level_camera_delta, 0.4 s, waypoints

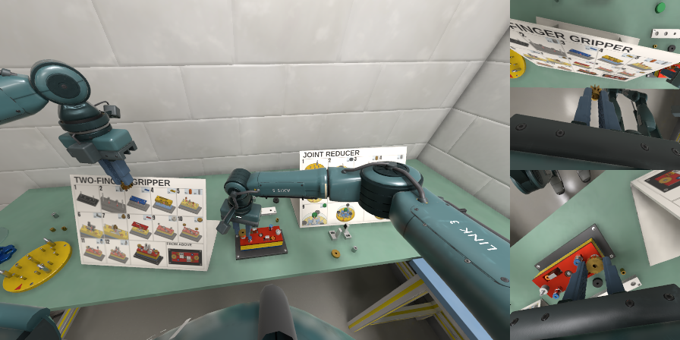R -40 498 313, 0 100 0, -97 0 23, 26. L -316 267 306, 0 100 0, 100 0 -9, 12. Base. Head 5 38. Camera 596, 0 62 79, 100 0 0

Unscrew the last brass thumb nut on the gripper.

R501500500500389500474 L500500500500500500488 B500500500
